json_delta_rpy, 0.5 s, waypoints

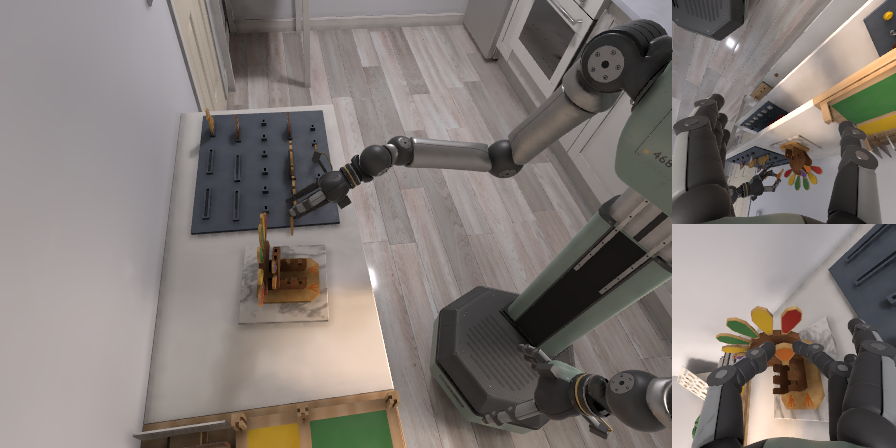R 647 -494 162, 93 -10 -36, -34 -61 -71, 18, tips 0 -19 145, 23 78 145, 0 17 146, -23 81 144. L 504 84 184, 10 -41 -91, 97 24 0, 126, tips 0 76 145, 23 -74 147, 0 -74 147, -23 -74 147. Base. Camera 909 57 954, -34 -48 -81, -85 53 4

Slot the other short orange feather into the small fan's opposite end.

{"right": {"position": {"x": 37.9, "y": 1.1, "z": -6.8}, "rotation": {"roll": 1.0, "pitch": -0.6, "yaw": 0.2}, "grip": 0.02, "thumb": {"thumb_x": 0.0, "thumb_y": 5.7, "thumb_z": -1.8}, "index": {"index_x": 0.0, "index_y": 0.5, "index_z": -0.8}, "middle": {"middle_x": 0.0, "middle_y": -8.5, "middle_z": -2.8}, "ring": {"ring_x": 0.0, "ring_y": -0.1, "ring_z": 0.1}}, "left": {"position": {"x": 0.1, "y": -0.2, "z": 0.0}}, "base": {"forward": 0.0, "left": -0.1, "turn_left": 0.0}}
